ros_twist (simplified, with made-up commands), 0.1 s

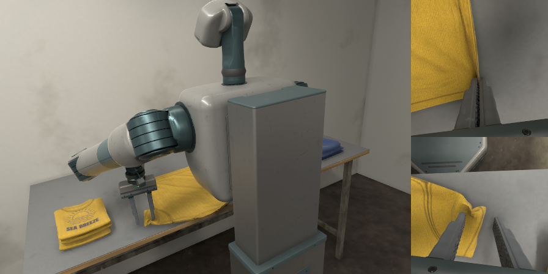R 347 239 22, -1 -3 -100, 18 98 -3, 48. L 651 171 24, 0 17 -98, 0 98 17, 2. Base. Camera -587 432 665, 84 -43 -34, -48 -87 -8

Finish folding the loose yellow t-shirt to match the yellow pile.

right_twist: {linear: {x: 0.001, y: -0.005, z: -0.020}, angular: {x: 0.03, y: 0.05, z: -0.11}}
right_gripper: {position: 0.048}
left_twist: {linear: {x: 0.000, y: 0.000, z: 0.000}, angular: {x: 0.00, y: 0.00, z: 0.00}}
left_gripper: {position: 0.000}
cmd_vel: {linear: {x: 0.000, y: 0.000}, angular: {z: 0.00}}
